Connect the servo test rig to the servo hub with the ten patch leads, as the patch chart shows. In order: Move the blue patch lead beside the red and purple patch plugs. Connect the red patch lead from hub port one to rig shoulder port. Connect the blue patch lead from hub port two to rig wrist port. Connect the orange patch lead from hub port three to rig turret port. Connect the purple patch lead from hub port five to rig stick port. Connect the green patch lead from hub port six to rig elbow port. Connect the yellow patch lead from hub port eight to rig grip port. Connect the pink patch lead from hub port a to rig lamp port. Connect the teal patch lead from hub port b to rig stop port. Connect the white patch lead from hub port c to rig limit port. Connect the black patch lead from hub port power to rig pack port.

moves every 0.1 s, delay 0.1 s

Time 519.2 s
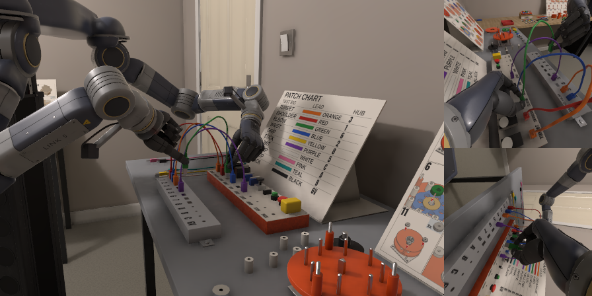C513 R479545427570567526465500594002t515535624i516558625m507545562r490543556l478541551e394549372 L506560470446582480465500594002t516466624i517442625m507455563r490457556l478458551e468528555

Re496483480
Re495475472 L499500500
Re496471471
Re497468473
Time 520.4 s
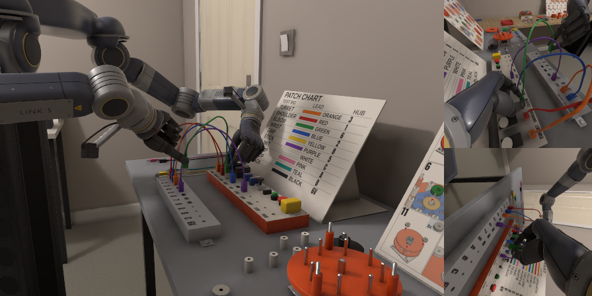C513 R479546427570567526465500594002t515535624i516558625m507545562r490543556l478541551e393511346 L506560470446582480465500594002t516465624i516442625m507455563r490457556l478458551e468527555

hold
hold
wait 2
L500500500
hold
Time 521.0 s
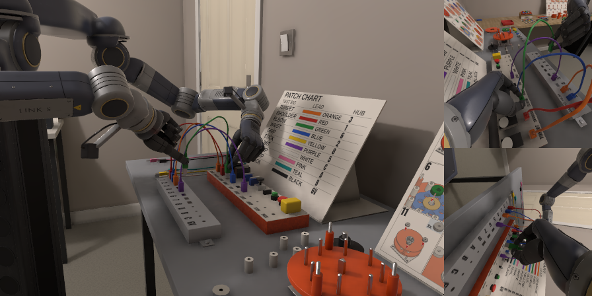C513 R479545427570567526465500594002t515535624i516558625m507545562r490543556l478541551e393509345 L506560470446582480465500594002t516465624i516442625m507455563r490457556l478458551e468527555

L500501499
L499503500
L499505500
L499505500
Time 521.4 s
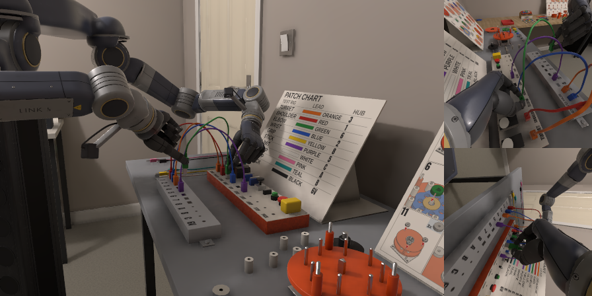C513 R479545427570567526465500594002t515535624i516558625m507545562r490543556l478541551e393509345 L507561469446582480465500594002t516465624i516442625m507455563r490457556l478458551e468528555

L499503500
hold
hold
L498502501t501477491i504523490r500500501
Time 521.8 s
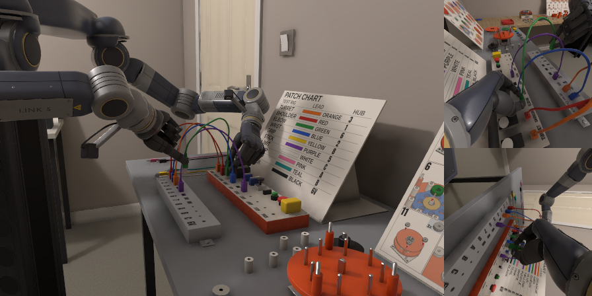C513 R478545427570567526465500594002t515535624i516558625m507545562r490543556l478541551e393509345 L507562469446582480465500594002t517465624i516442625m507455563r490457556l478458551e468528554

L498504502500500499500t502468485i506531484
L498505501501500497500t503468484i506532483
L497506501502500494500r500500499
L496506501504500490500t503469485
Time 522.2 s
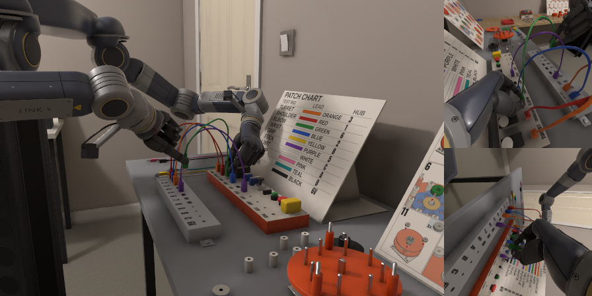C513 R479545427570567526465500594002t515535624i516558625m507545562r490543556l478541551e393509345 L507563470448583480465500593000t517464624i517442625m507455563r490457557l478458551e468529555

L496507500505500488500
L497511501504500492500
L498514503
L498514502502501499500
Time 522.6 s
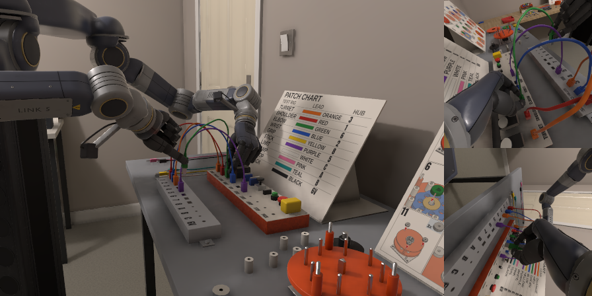C513 R478545427570567526465500594002t515535624i516558625m507545562r490543556l478541551e393509345 L506564469460590484464501593000t517464624i516442625m507455563r490457556l478459551e466529557

hold
hold
R499500502 L498509501t501483494i503517493
R499501503 L499507500t499500500i500501500e501499501
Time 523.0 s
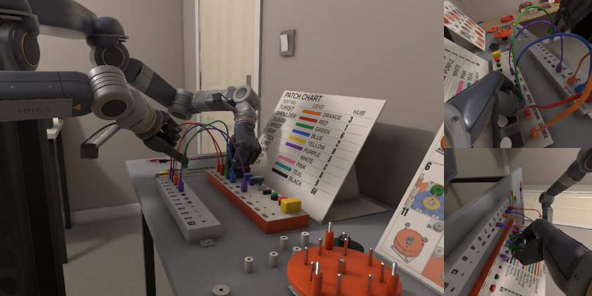C513 R478545427570567526465500594002t515535624i516558625m507545562r490543556l478541551e393509345 L506565470461591484465501594000t518464624i516442625m507455563r490457556l478459551e466529557

R499503505500500499500 L499504499501500500500t500501500i500499500e502497500
R498504507 L499500498t499502500i499497500
R496505509501500499500 L499496498t499502500i499496500
R496505509501500499500 L499496499t499504499i499495500m500500502r500501502l500501501
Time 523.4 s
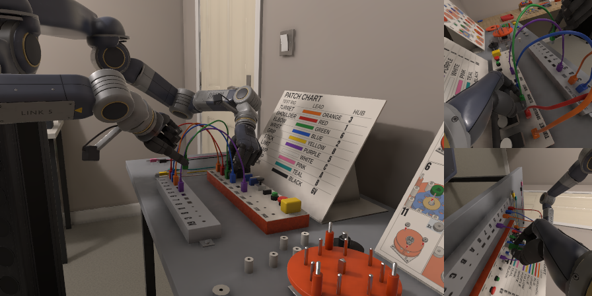C513 R478547429570566526465500594002t515535624i516558625m507545562r490543556l478541551e394510345 L507566469460591485465500594005t518468625i516440625m507455563r490457556l478459551e466528557

R496505508501500498500 L501494500t498503499i499495500m500501505r500503503l501503503
R497506509 L504491501t498503500i499495500m500501504r500502506l501502505
R497506509500500499500e506501500 L507486503500500502500t498501500i499496500m499501507r500501504
R497506509500500499500e506500500 L509480505499500504500i500499500l500500503
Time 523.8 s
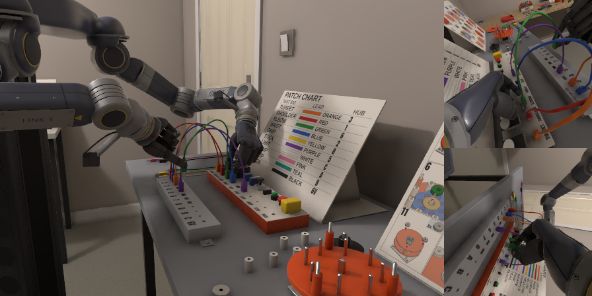C513 R477549433572565527465500594002t515535624i516558625m507545562r490543556l478541551e394513346 L507563469461591485465500594011t516472624i515435625m507456567r490460560l479461554e467527557

R497506509e504502500 L509476507497500507500i500501500m500500505r500500502
R496506509500499499500e503504501 L508475509496500509500l500500502
R497509507e502506501 L503479514497500508500r500500502
R498512504501500499500e501507503 L498483520498500507500m500500501r500500502l500500502
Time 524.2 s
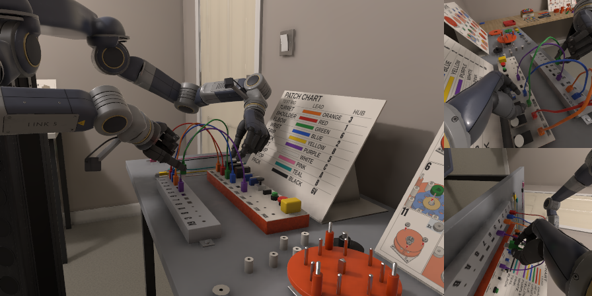C513 R476552437572564527465500594002t515535624i516558625m507545562r490543556l478541551e395513346 L511553472452586482465500594012t515472624i515434625m507457573r490460563l479461557e471523556

R499514502e499508503 L493488527r500500502
R499514501e499508503 L489492531499500501500r500500502
R498511501e500508504 L490495525
R499507500e500505502 L493497516
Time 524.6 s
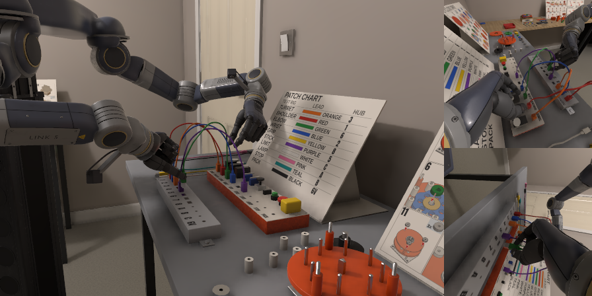C513 R476558438573563528465499594002t515535624i516558625m507545562r490543556l478541551e395516347 L509548483447582480464500593011t515472624i515434625m507457574r490460565l478461559e467522562

Re501502501 L496498507
R500501500
R499500500
hold
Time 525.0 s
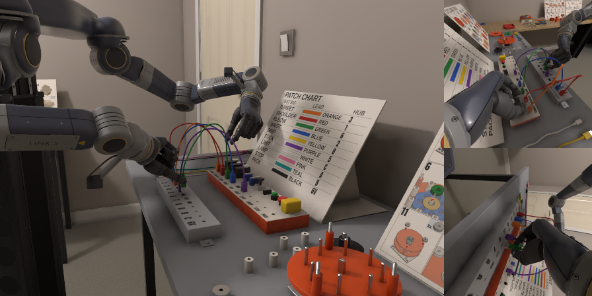C513 R476560438573563528465500594002t515535624i516558625m507545562r490543556l478541551e395518348 L507547487447582480465500594011t515472624i515434625m507457574r490460566l478461559e465522565

hold
hold
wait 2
R499502499503500499500
R499504499507500498500
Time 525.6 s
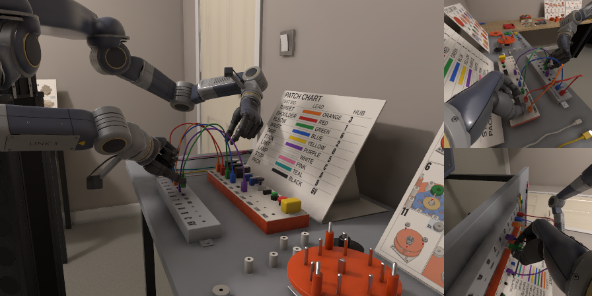C513 R476560438573562528465499594002t515535624i516558625m507545562r490543556l478541551e394518348 L507547487446582480465500594011t515472624i515434625m507457574r490460566l478461559e465522564

R499504500
R500504500502500499500
R500505500
R499505500
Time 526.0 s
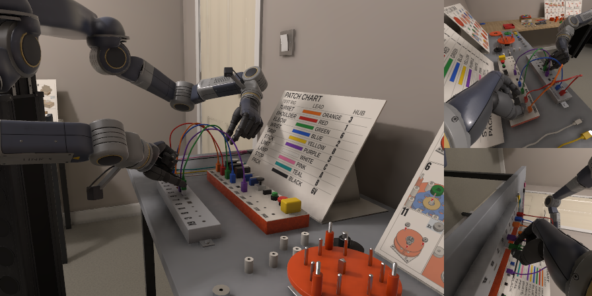C513 R476562438574559532465494593002t515535624i516558625m507545562r490543556l478541551e389524351 L507547487447582480465500594011t515472624i515434625m507457574r490460566l478461559e465522564

R499503500
hold
hold
R500503499t503519493i504479491
R500505498t503526489i505473487
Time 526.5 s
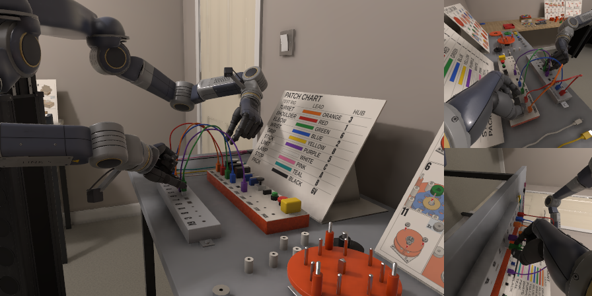C513 R476563438574559532465494593002t515535624i516558625m507545562r490543556l478541551e388525352 L507547487447582480465500594011t515472624i515434625m507457574r490460566l478461559e465522564

R500506498i506472486
R501507498t504527489i505471486
R501506498t504527488
L500500500
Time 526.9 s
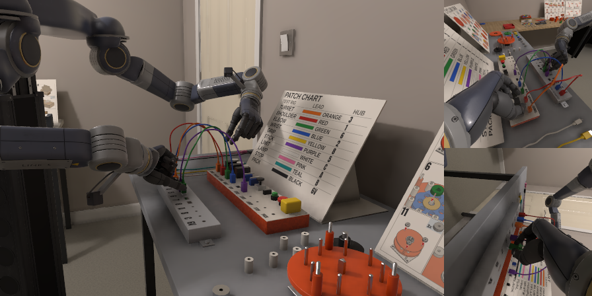C513 R476564438574559533464493593001t514535624i516558625m507545562r490543556l478541551e388526352 L507547487447582480465500594011t515472624i515434625m507457574r490460566l478461559e465522564

hold
hold
hold
R502505499
R503506499
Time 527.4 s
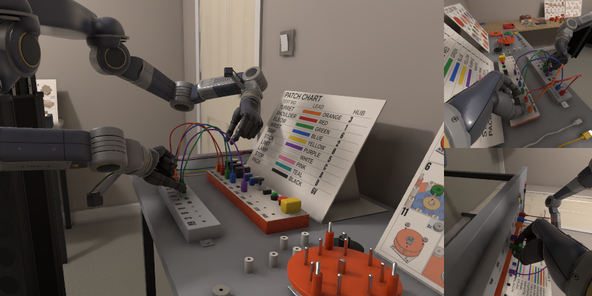C513 R476565437574558533464493593001t514536623i516559626m507545562r490543556l478541551e387527353 L507547487447582480465500594011t515472624i515434625m507457574r490460566l478461559e465522564

R503508498
R503510497t506526489
R503512497
R503512497t505526488
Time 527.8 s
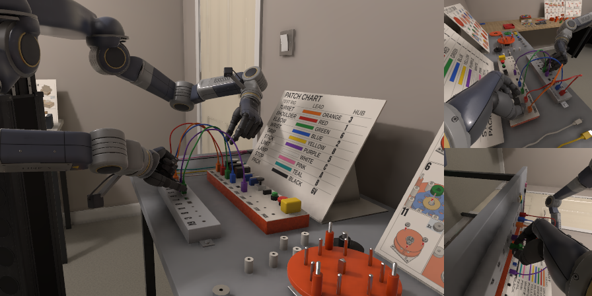C513 R476566437574558533464493593000t514537623i516559626m507545562r490543556l478541551e387527353 L507547487447582480465500594011t515472624i515434625m507457574r490460566l478461559e465522564

hold
hold
hold
R501504499t503513495i502484494
